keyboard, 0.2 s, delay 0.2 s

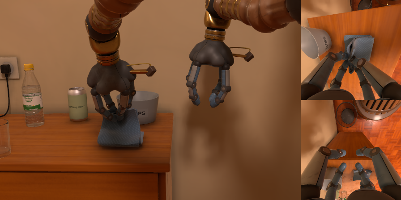R 159 259 1037, -14 99 1, -76 -10 -64, 50, tips 0 -35 179, 35 0 179, 0 35 179, -35 0 179. L -104 280 974, 5 92 39, 64 27 -72, 2, tips 0 5 181, 19 -4 180, 1 -16 179, -14 1 179. Camera 369, -1 24 97, 100 3 0

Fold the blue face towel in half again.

L> d1 f11 w10 k6 j1 x1
